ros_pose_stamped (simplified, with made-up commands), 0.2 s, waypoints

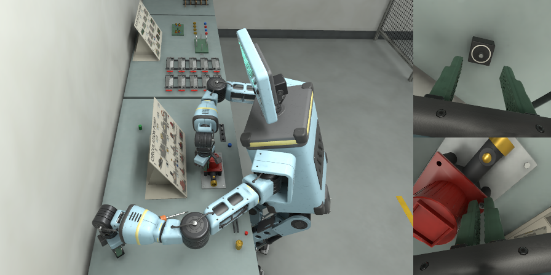R 341 79 66, -6 -11 -99, 22 97 -12, 7. L 550 573 64, -1 0 -100, -82 57 1, 50. Base. Camera 88 1047 1260, 18 -69 -70, -95 -30 4
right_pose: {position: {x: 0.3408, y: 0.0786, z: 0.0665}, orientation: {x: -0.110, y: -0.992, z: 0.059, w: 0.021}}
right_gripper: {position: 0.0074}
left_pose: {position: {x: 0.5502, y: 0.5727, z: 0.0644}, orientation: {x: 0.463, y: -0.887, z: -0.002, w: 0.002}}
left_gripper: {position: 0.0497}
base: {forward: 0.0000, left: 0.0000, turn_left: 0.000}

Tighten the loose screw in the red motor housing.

right_pose: {position: {x: 0.3401, y: 0.0796, z: 0.0645}, orientation: {x: -0.349, y: -0.935, z: 0.068, w: 0.003}}
right_gripper: {position: 0.0003}
left_pose: {position: {x: 0.5506, y: 0.5730, z: 0.0645}, orientation: {x: 0.463, y: -0.887, z: -0.002, w: 0.002}}
base: {forward: -0.0001, left: 0.0000, turn_left: 0.000}
